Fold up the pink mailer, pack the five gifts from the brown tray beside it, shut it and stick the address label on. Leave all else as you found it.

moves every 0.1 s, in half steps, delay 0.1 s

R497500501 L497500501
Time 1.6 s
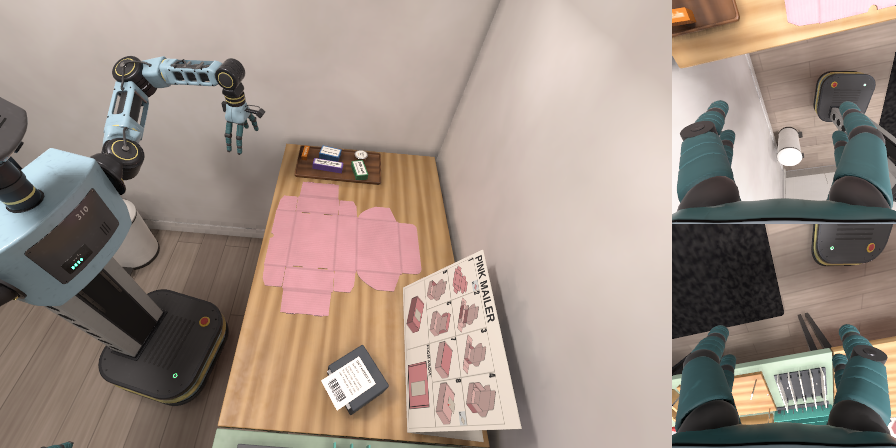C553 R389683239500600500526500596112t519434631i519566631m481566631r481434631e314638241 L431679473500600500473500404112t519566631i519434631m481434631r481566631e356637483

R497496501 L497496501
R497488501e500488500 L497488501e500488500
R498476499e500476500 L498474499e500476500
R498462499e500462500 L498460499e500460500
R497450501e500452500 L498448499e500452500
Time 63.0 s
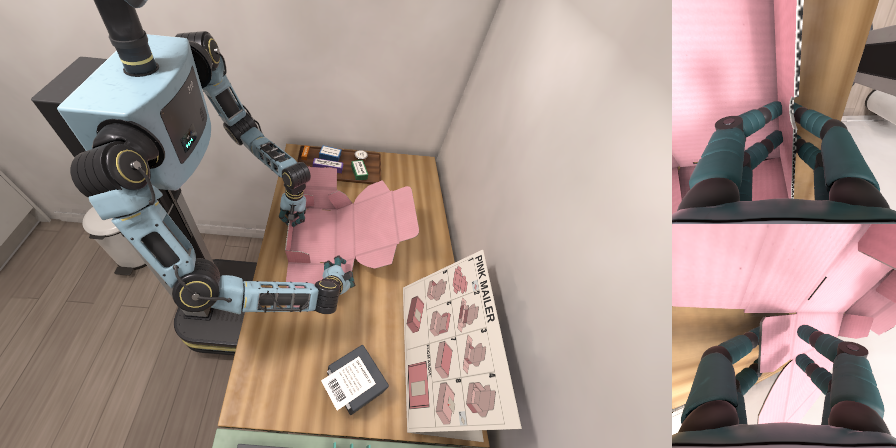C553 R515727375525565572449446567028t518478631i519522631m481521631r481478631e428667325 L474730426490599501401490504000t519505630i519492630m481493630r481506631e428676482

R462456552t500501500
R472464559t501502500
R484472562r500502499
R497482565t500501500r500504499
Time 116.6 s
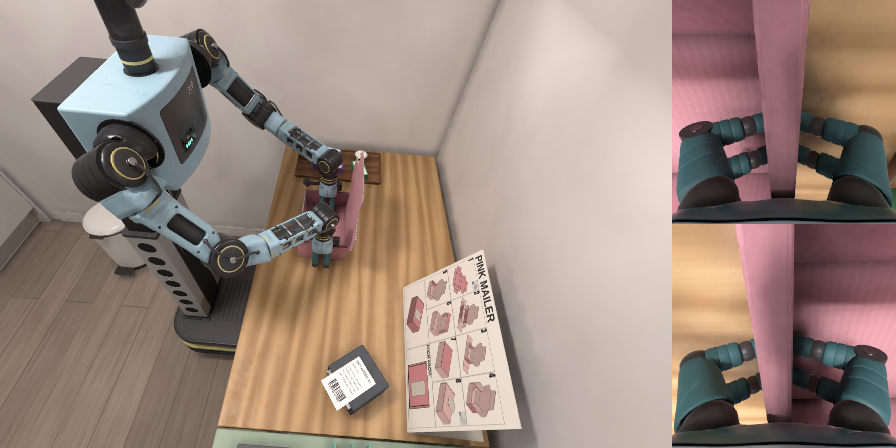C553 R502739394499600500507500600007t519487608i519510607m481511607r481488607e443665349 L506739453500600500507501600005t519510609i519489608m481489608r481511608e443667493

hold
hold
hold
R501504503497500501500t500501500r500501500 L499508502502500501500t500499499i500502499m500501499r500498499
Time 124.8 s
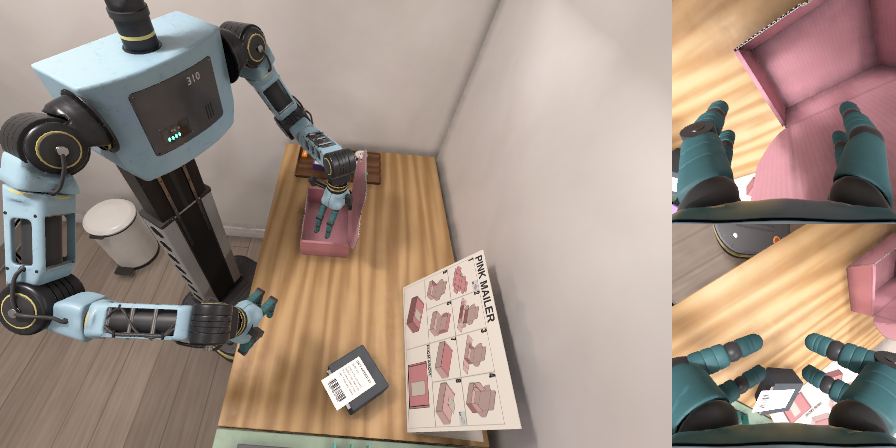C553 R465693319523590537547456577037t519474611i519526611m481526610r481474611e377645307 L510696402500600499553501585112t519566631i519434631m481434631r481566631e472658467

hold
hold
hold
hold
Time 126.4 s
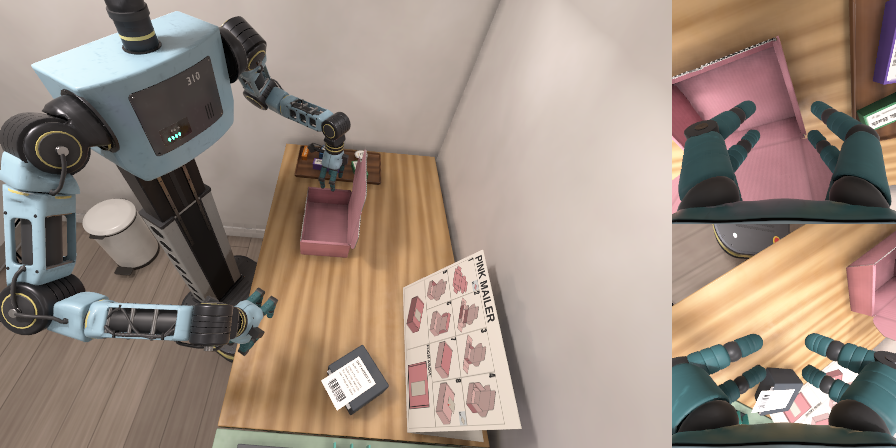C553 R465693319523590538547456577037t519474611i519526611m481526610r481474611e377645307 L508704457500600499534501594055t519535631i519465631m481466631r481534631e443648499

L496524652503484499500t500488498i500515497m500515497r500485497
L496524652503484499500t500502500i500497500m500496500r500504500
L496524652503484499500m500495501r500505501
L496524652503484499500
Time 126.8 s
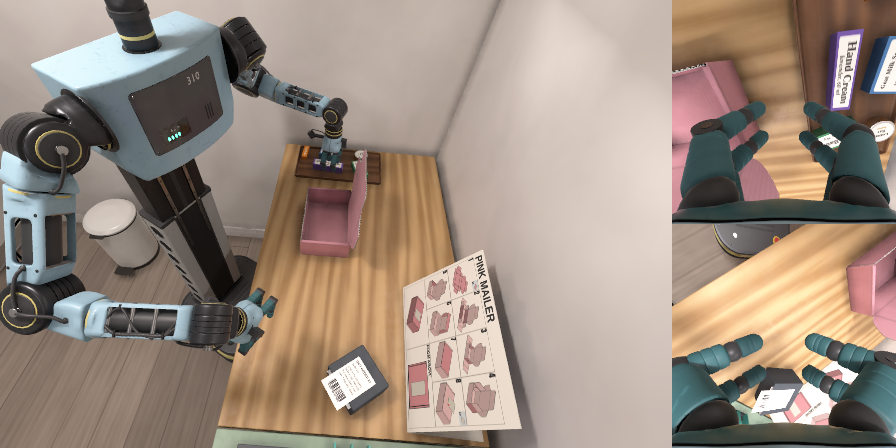C553 R465693319523590538547456577037t519474611i519526611m481526610r481474611e377645307 L508708482500600499526501597045t519531631i519470630m481471630r481529630e435642504

L494522644501484498500i500497501
L495516603501488498500
L495508557
hold
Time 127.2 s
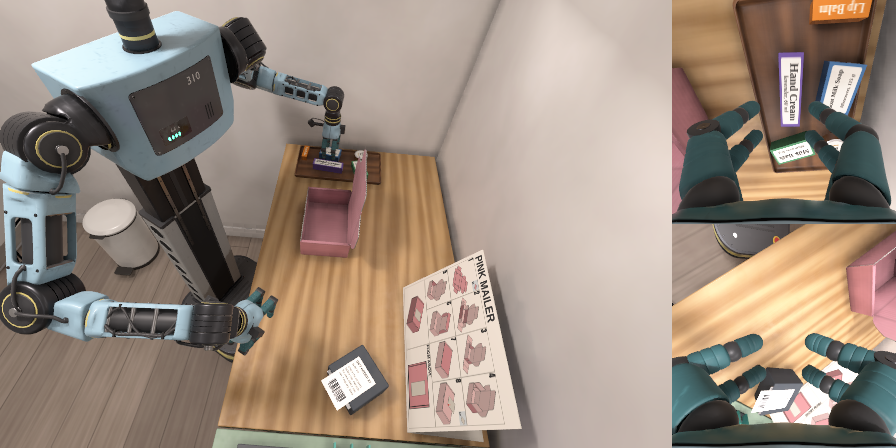C553 R465693319523590537547456577037t519474611i519526611m481526610r481474611e377645307 L507711501500600499519501598050t519533631i519467631m481467631r481533631e433639506

hold
hold
hold
hold
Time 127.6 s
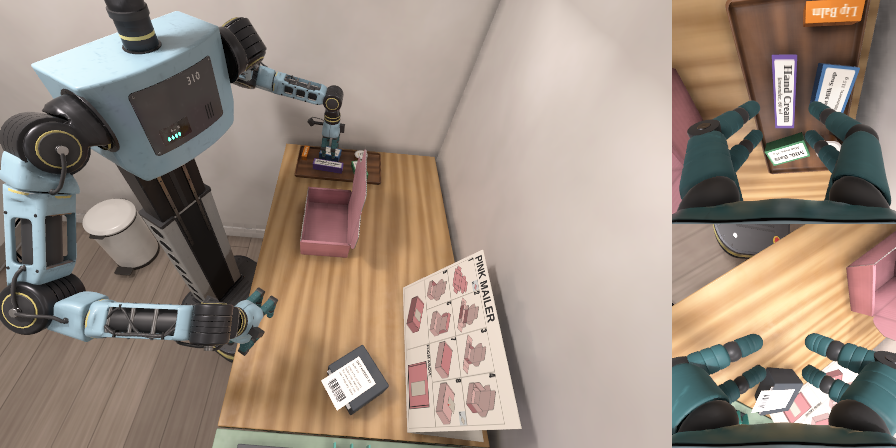C553 R465693319523590537547456577037t519474611i519526611m481526610r481474611e377645307 L507711502500600500518500598050t519533631i519467631m481467631r481533631e432639506

L493528503t500499500i500502500m500502500r500498500
L488558507500498500500t500496500i500507499m500507499r500493499
L488588507t500499500i500501500m500501500r500499500e509528477
L492596504i500499500
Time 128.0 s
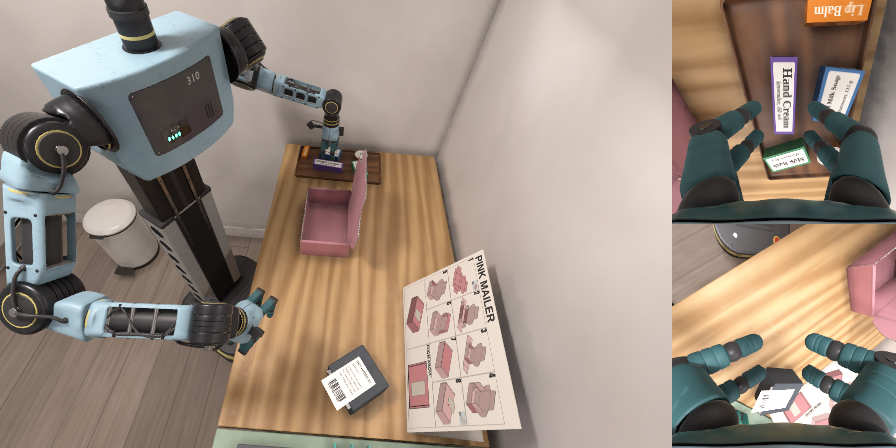C553 R465693319523590537547456577037t519474611i519526611m481526610r481474611e377645307 L506719503500600500518500598044t519531631i519471631m481471631r481529631e433641505

L497584501
L498562499
L498534499
hold
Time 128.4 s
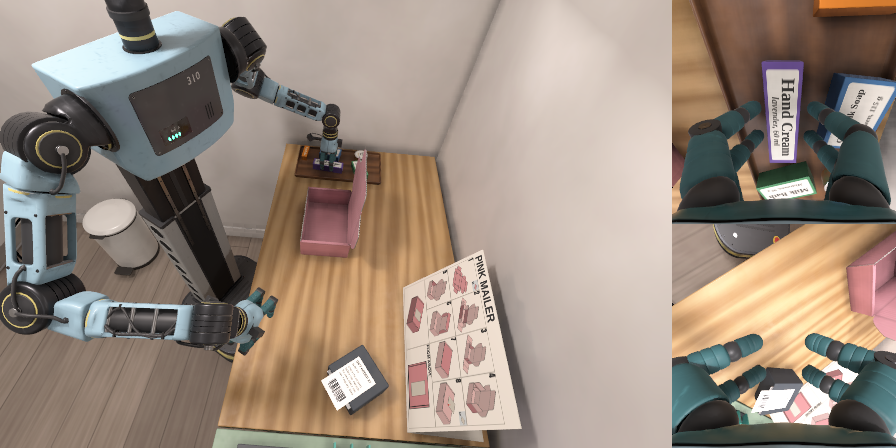C553 R465693319523590537547456577037t519474611i519526611m481526610r481474611e377645307 L506730503500600500518500598047t519532631i519468631m481469631r481531631e435645502

hold
hold
Lt500495500i500505500m500505500r500495500
hold
Lt500495500i500505500m500505500r500495500
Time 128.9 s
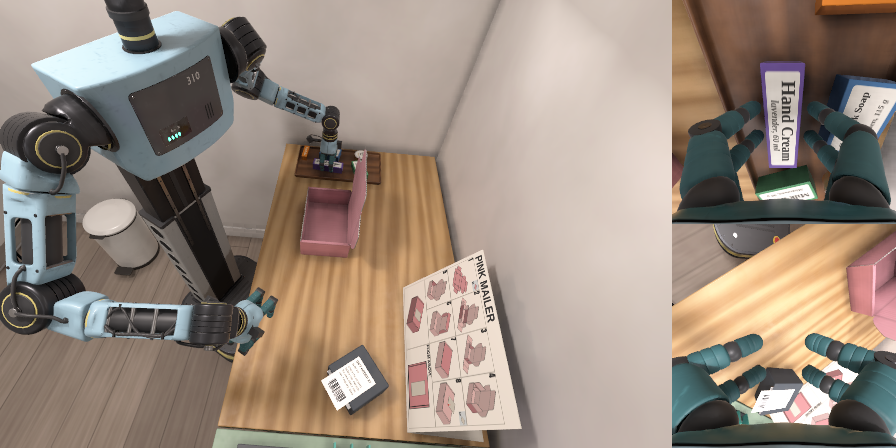C553 R465693319523590537547456577037t519474611i519526611m481526610r481474611e377645307 L506731503500600500518500598046t519531631i519469631m481469631r481531631e436645501

L497498501t500495500i500505500m500505500r500495500
Lt500495500i500505500m500505500r500495500
Lt500495500i500505500m500505500r500495500
Lt500499500i500501500m500501500r500499500
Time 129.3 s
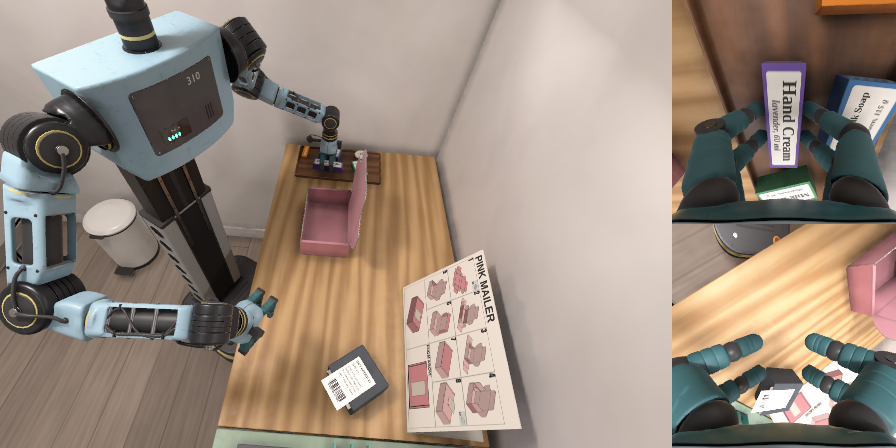C553 R465693319523590537547456577037t519474611i519526611m481526610r481474611e377645307 L506731503500600500518500598034t519524631i519475631m481475631r481525631e436645501

Lt500494498i500510497m500510497r500490497
Lt500488496i500520493m500520493r500481493
Lt500484494i500526490m500526490r500475490
hold
Li500524491m500524491
L500500500
hold
L500498500
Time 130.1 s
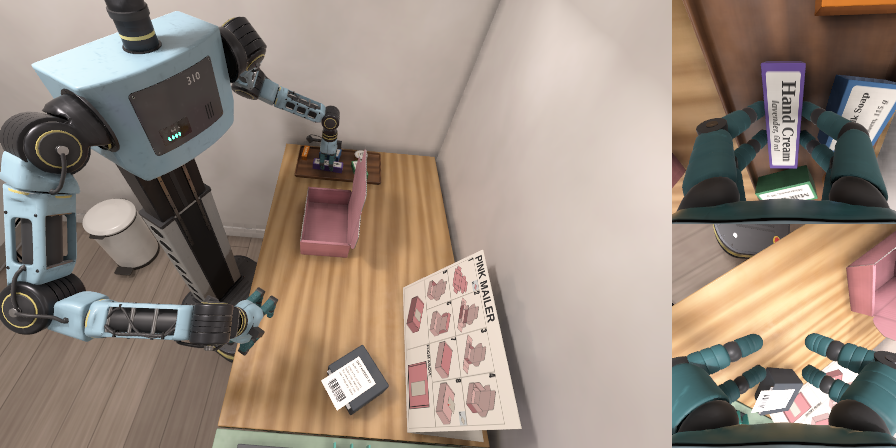C553 R465693319523590537547456577037t519474611i519526611m481526610r481474611e377645307 L506731503500600500518500598030t519522630i519476631m481477631r481523630e436645501

L497484501
L497464501
L498422496
L499386487
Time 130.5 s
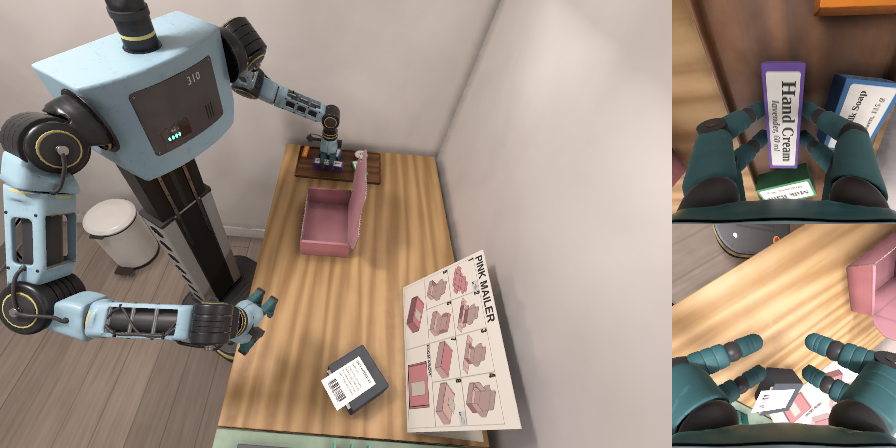C553 R466693319523590537547456577037t519474611i519526611m481526610r481474611e377645307 L506728503500600500517500598030t519522630i519476631m481477631r481523630e434643503

L501388445500498500500
L504412399499496502500e498504496
L507444362499494502500e515526479
L509462344499494502500
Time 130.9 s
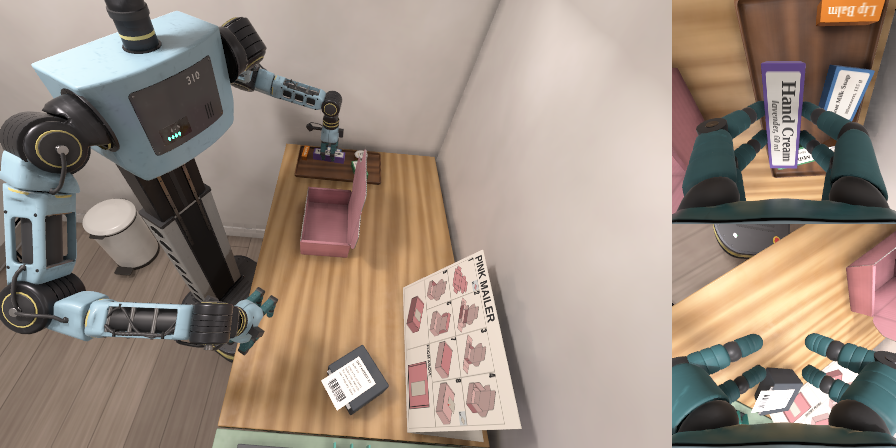C553 R465693319523590537547456577037t519474611i519526611m481526610r481474611e377645307 L506712493500600500516500599030t519522630i519476631m481477631r481523630e432642503

L509474337500494500500
L505482336500492500500
L500488336
L498494336497494501500e551554433
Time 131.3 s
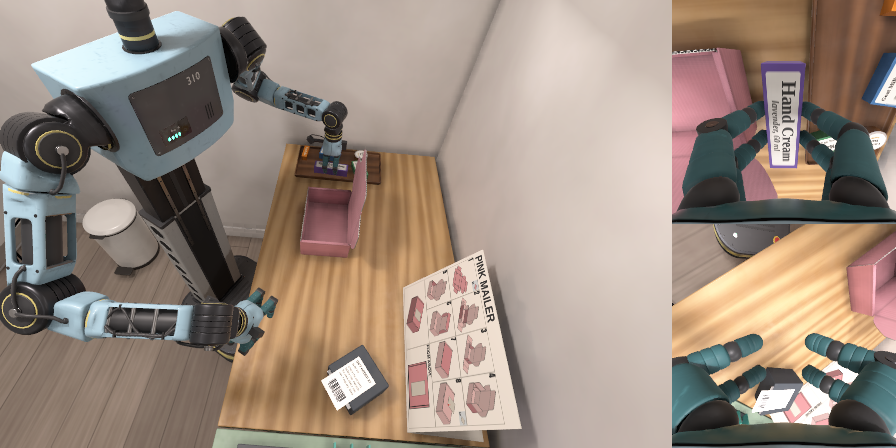C553 R466693319523590537547456577037t519474611i519526611m481526610r481474611e377645307 L508708470500600501513499599030t519522630i519476631m481477631r481523630e438647499

L496500335497494501500e550554420
L494504334497494501500e547554409
L492506335498494499500
L492506345498494499500
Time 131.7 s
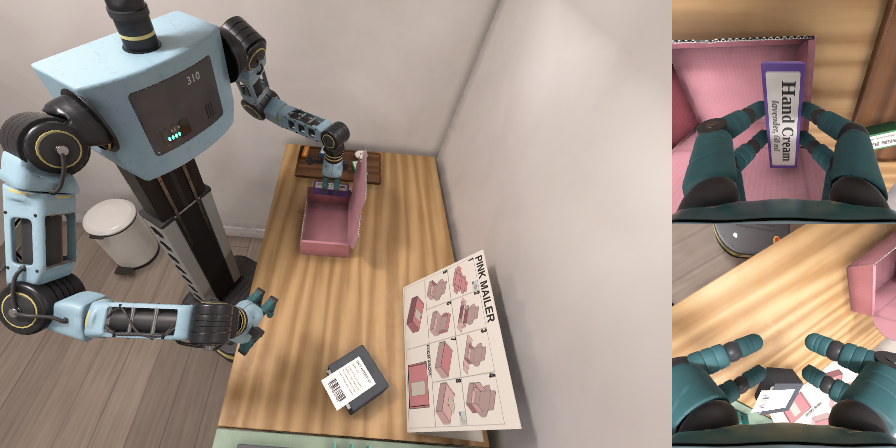C553 R465693319523590537547456577037t519474611i519526611m481526610r481474611e377645307 L508708439500600501508499600030t519522630i519476631m481477631r481523630e448658483

L493502389
L496500439
L496498481
hold
